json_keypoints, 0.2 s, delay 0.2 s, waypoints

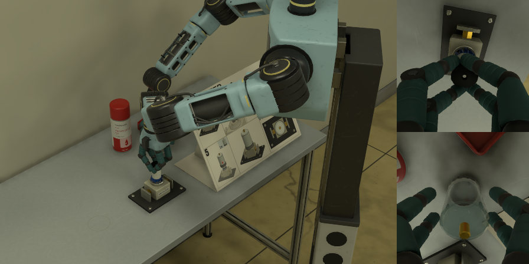R 473 -210 877, 0 0 -100, -95 -32 0, 63, tips 19 -40 131, 19 40 131, -19 40 131, -19 -40 131. L 434 -6 933, 0 0 -100, -90 43 0, 0, tips 22 4 128, 19 -11 131, -19 -1 128, -19 10 129. Base. Camera 48 1472 2161, 14 -80 -59, -98 -18 1
{"right": {"points": [472.6, -210.8, 997.4, 512.0, -196.9, 877.5, 433.3, -223.8, 877.4], "thumb": [18.6, -39.8, 130.9], "index": [18.6, 39.6, 131.2], "middle": [-18.6, 40.0, 130.9], "ring": [-18.6, -39.9, 130.9]}, "left": {"points": [433.6, -5.5, 1053.2, 424.9, -1.3, 933.2, 442.9, -9.9, 933.2], "thumb": [21.7, 4.4, 127.6], "index": [18.6, -11.2, 130.9], "middle": [-18.6, -1.4, 127.8], "ring": [-18.6, 9.8, 129.4]}, "base": [0.0, 0.0, 0.000]}

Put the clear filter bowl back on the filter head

{"right": {"points": [472.8, -209.6, 997.7, 511.1, -196.5, 877.5, 433.4, -223.1, 877.9], "thumb": [18.6, -37.3, 131.0], "index": [18.6, 37.2, 131.2], "middle": [-18.6, 37.6, 130.9], "ring": [-18.6, -37.6, 130.9]}, "left": {"points": [431.6, -6.2, 1054.6, 422.6, -1.8, 934.6, 440.6, -10.7, 934.6], "thumb": [19.1, 3.6, 126.7], "index": [18.6, 4.9, 123.6], "middle": [-18.6, 3.8, 124.5], "ring": [-18.6, -1.4, 124.2]}, "base": [-0.4, 0.1, 0.000]}
